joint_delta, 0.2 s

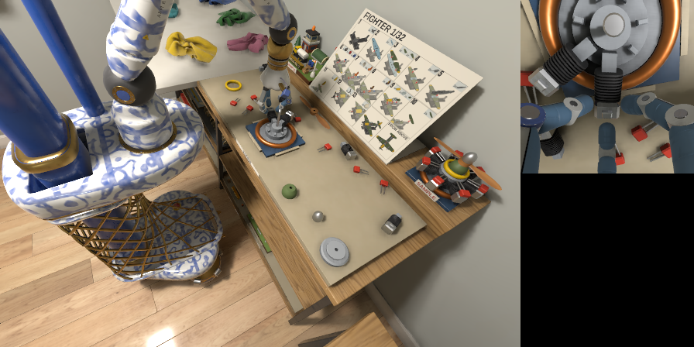R joints 28 22 27 117 -15 44 -131, 454 -34 920, 0 -1 -100, -75 66 -1, 29, tips 0 -24 145, 20 12 145, -17 9 145. Torso joints 518. Base. Camera 52 -597 1451, 35 49 -80, 88 -47 10

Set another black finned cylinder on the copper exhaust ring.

R494487501472516539525512t500495501i505502501m492505502 B500500500
